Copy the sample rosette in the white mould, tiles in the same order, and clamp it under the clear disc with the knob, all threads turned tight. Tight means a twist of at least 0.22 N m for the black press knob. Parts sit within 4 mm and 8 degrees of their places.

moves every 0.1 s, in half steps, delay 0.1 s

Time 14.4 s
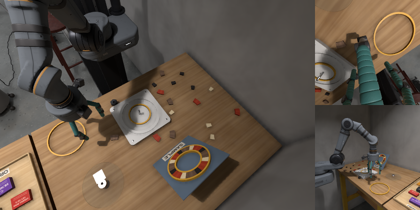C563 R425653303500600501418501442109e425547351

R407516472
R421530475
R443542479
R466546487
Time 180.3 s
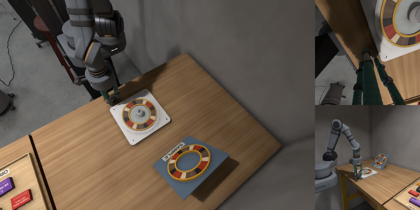C563 R446666341500600500582500443040e447545376

Re501504498
R500502500
hold
hold
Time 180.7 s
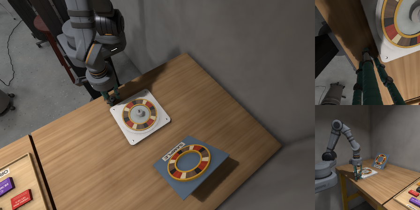C563 R446667341500600500582500443040e447545376

R500500500500500500483
hold
hold
hold
hold
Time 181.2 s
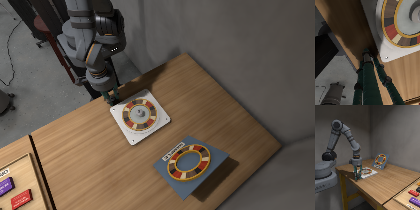C563 R446667341500600500582500443035e447545376

hold
hold
hold
hold
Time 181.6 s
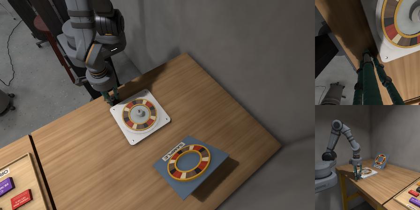C563 R446667341500600500582500443034e447545376

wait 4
R500500500500500500515
R500500500500500500507
hold
hold
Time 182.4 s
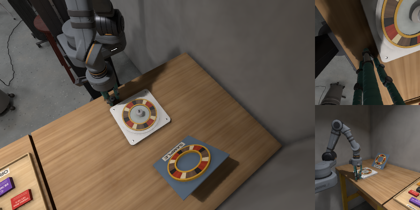C563 R446667341500600500582500443041e447545376

R500500500500514500500
R500500500500542500500
R500500500500564500500
R500500500500570500500
